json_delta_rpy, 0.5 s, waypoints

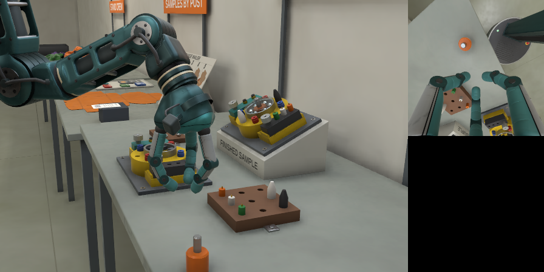R 137 -373 129, 1 1 -100, 19 98 1, 28, tips 0 -22 153, 19 11 152, -20 11 153. Base. Camera -462 -737 400, 84 46 -27, 48 -88 0

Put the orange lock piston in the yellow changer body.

{"arm": {"position": {"x": -48.0, "y": -49.3, "z": -25.7}, "rotation": {"roll": -0.4, "pitch": 0.2, "yaw": -8.9}, "index": {"index_x": 0.7, "index_y": 0.1, "index_z": 0.1}, "middle": {"middle_x": 0.1, "middle_y": 0.0, "middle_z": 0.0}}, "base": {"forward": -0.2, "left": 0.0, "turn_left": 0.0}}
